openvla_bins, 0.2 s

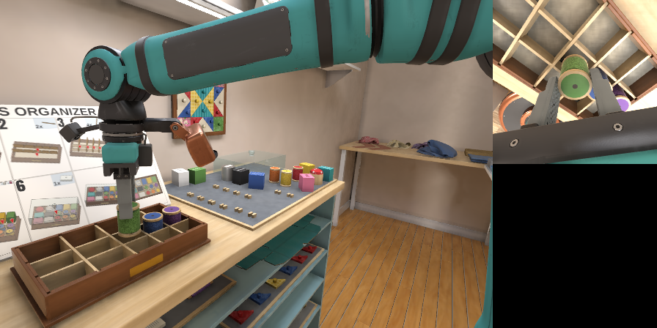R -215 77 471, -4 97 23, -29 -23 93, 38. Camera 1136, 4 -97 -22

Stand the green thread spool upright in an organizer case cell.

128 132 129 128 128 128 76
